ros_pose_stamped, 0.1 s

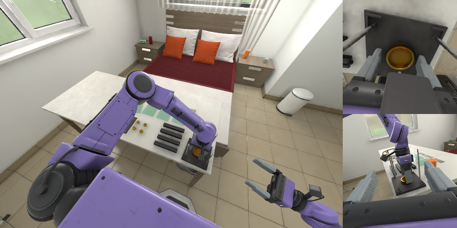R 356 -228 189, 28 96 4, 96 -28 0, 94. L 425 -8 40, 0 0 -100, -2 -100 0, 73. Base. Camera 120 30 697, 58 25 -77, 39 -92 0
right_pose: {position: {x: 0.3561, y: -0.2276, z: 0.1887}, orientation: {x: -0.554, y: -0.417, z: -0.576, w: 0.433}}
right_gripper: {position: 0.0940}
left_pose: {position: {x: 0.4246, y: -0.0079, z: 0.0403}, orientation: {x: -1.000, y: 0.011, z: 0.000, w: 0.000}}
left_gripper: {position: 0.0726}
base: {forward: 0.0000, left: 0.0000, turn_left: 0.000}

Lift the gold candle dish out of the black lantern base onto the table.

right_pose: {position: {x: 0.3561, y: -0.2276, z: 0.1887}, orientation: {x: -0.554, y: -0.417, z: -0.575, w: 0.433}}
left_pose: {position: {x: 0.4246, y: -0.0081, z: 0.0367}, orientation: {x: -1.000, y: 0.011, z: 0.000, w: 0.000}}
base: {forward: 0.0002, left: -0.0002, turn_left: 0.000}
